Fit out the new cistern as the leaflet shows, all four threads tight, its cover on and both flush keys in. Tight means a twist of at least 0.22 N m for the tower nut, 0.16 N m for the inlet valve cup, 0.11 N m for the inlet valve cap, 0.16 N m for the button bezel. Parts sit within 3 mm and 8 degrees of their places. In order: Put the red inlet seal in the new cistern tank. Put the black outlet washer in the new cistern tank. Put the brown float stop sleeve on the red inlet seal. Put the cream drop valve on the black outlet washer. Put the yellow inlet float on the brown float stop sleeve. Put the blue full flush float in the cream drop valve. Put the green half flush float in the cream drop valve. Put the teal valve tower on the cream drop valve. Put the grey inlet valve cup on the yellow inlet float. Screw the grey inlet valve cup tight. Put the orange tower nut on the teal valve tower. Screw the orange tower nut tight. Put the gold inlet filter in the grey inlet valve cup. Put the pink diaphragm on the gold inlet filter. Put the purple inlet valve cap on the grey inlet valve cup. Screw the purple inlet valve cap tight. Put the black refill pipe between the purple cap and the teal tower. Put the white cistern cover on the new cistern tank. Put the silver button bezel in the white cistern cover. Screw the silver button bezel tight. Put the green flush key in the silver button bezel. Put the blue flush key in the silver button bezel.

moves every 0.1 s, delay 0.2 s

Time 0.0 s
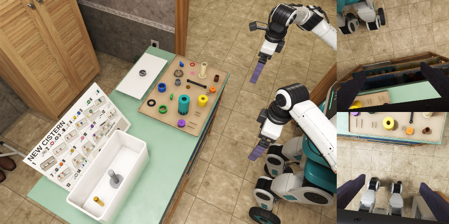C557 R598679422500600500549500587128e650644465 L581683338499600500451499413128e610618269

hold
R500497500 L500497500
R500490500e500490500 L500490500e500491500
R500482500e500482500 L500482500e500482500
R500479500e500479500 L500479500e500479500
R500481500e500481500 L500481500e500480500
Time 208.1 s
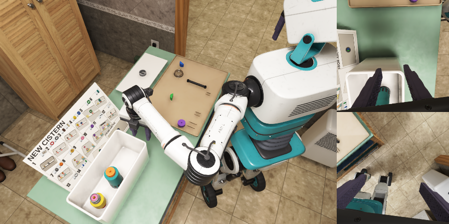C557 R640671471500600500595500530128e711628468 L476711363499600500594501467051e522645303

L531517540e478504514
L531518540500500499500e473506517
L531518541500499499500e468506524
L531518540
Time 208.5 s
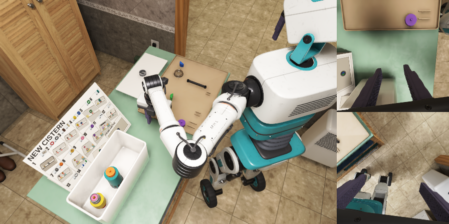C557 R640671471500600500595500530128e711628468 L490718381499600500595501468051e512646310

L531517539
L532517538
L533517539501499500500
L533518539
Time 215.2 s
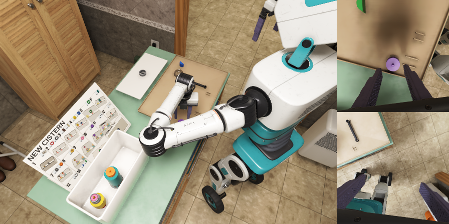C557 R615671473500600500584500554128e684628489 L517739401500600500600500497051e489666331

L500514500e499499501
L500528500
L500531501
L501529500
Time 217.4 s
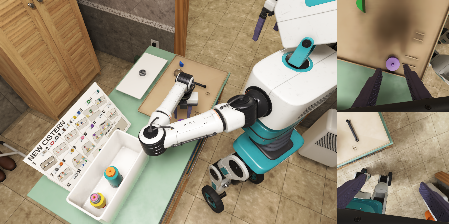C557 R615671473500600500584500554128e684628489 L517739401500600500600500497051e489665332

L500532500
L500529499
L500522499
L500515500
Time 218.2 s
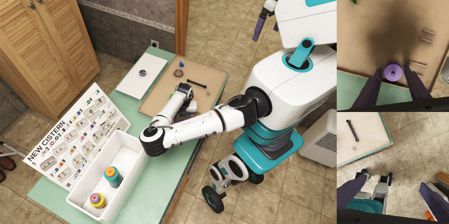C557 R615671473500600500584500554128e684628489 L517755401500600500600500497051e489670333

L500484500
L500473501
L500468500
L500472500
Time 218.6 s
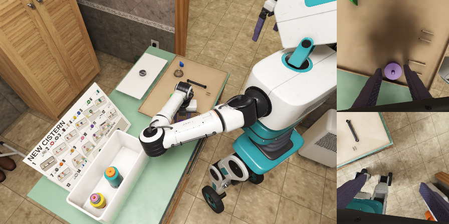C557 R615671473500600500584500554128e684628489 L517748401500600500600500497051e489668332

L500480500
L500489500
hold
hold
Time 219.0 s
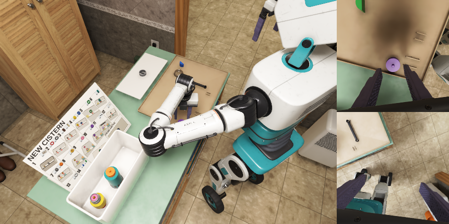C557 R615671473500600500584500554128e684628489 L517739401500600500600500497051e489666331

hold
L500502500500505500500
L500503500500510500500
L500504500500513500500
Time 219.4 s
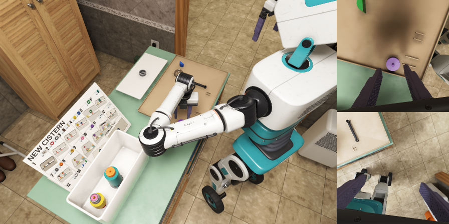C557 R615671473500600500584500554128e684628489 L517739401500600500600500494051e489666331

L500505500500515499500
L500505500500515499500
L500504500500515500500
L501504500500515500500
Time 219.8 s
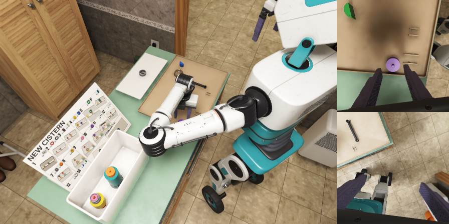C557 R615671473500600500584500554128e684628489 L517741401500600500595499470051e489666331

L501505500500515500500e499498501
L500505500500515500500
L499504500501515500500
L500505499500515500500
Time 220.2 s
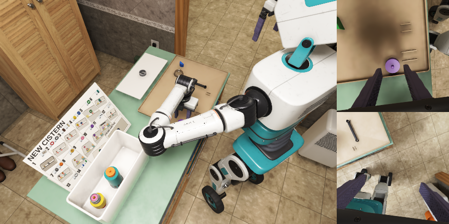C557 R615671473500600500584500554128e684628489 L517743401500600500587500451051e489666332

L500505499500515500500
L500507500500515500500
L500510500500514500500
L500516500500510500500
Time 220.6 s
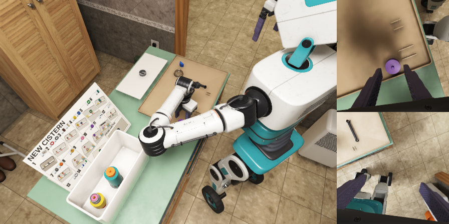C557 R615671473500600500584500554128e684628489 L517745401500600500573500432051e489667332

L500522500500506500500
L500521500
L500515500
L500507500
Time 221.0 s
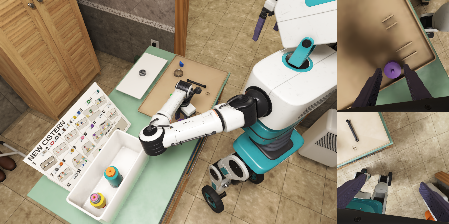C557 R615671473500600500584500554128e684628489 L517754401500600499565499424051e489670334

hold
L500500500
hold
L500500500500500500460
L500500500500500500460
L500500500500500500460
hold
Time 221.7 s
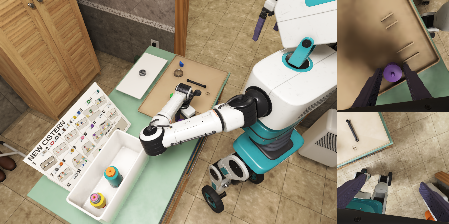C557 R615671473500600500584500554128e684628489 L517756401500600499565500424051e489670334

L500500500500500500460
L500500500500500500490
L500498500500500500490
L498488499500498500490
L496477496500495500500
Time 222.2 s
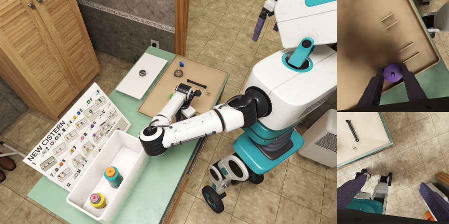C557 R615671473500600500584500554128e684628489 L517755401500600499565499424041e489670334

L489468487500487500500
L480464478500477500500
L475465472500470500500
L472467469499467500500
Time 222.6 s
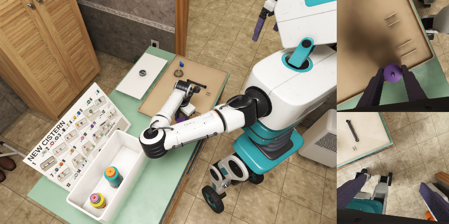C557 R615671473500600500584500554128e684628489 L513744397500600500576500435041e492663324

L471469469499467500500
L472469469499467500500
L472468468499467500500e525489469
L471469468500467500500e525494473
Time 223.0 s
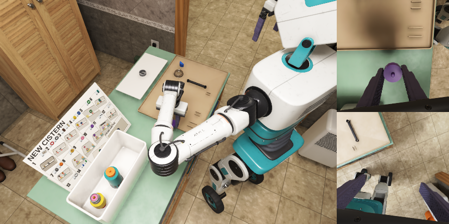C557 R615671473500600500584500554128e684628489 L500728381500600500599500486041e502653306

L471470469499467500500
L471471468499466500500
L470476467499465500500
L469483466499464501500
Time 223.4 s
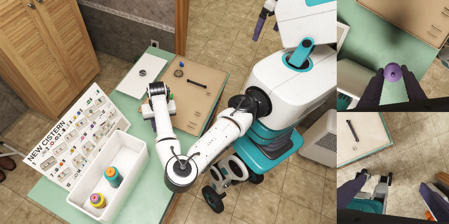C557 R615671473500600500584500554128e684628489 L488715368501600500595499531041e512650296

L468492465499464501500
L468498465499463500500e510498493
L468500465499463500500e507500495
L468500465499464501500
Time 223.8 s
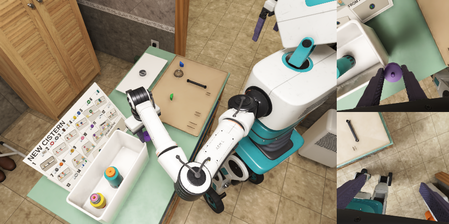C557 R615671473500600500584500554128e684628489 L475709353501600501563499577041e518648292

L468500465499464501500
L469501464498463501500
L469501465498463501500
L468502465499463501500e494502504
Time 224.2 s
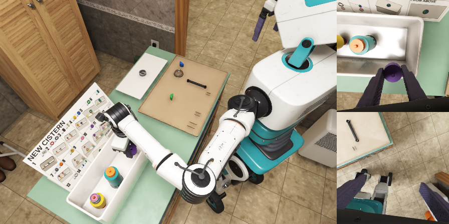C557 R615671473500600500584500554128e684628489 L461709337501600501511499599041e519646291

L468503465499464501500e491504506
L468505465499464501500e489502508
L468505466499464501500e485503511
L470505467499465501500e483504513
